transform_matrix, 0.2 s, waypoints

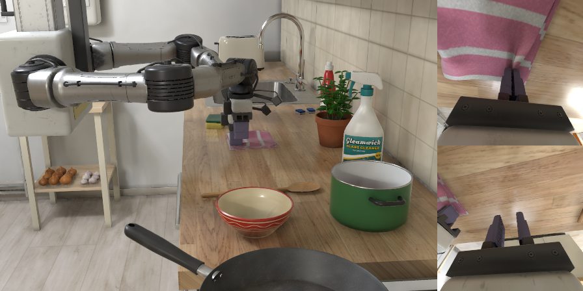R 552 -127 1009, 0 0 -100, 1 -100 0, 25. L 551 43 929, 0 0 -100, 3 -100 0, 2. Base. Camera 439 -1446 1415, 4 95 -32, 100 -4 -2
right matrix: 1.000 0.014 0.000 0.552 0.014 -1.000 0.001 -0.127 0.000 -0.001 -1.000 1.009; gripper: 0.025
left matrix: 1.000 0.029 -0.002 0.551 0.029 -1.000 -0.003 0.043 -0.002 0.003 -1.000 0.929; gripper: 0.002
base: 0.000 0.000 0.000

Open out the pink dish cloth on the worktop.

left matrix: 0.994 -0.102 0.041 0.555 -0.101 -0.995 -0.014 0.049 0.042 0.010 -0.999 0.938
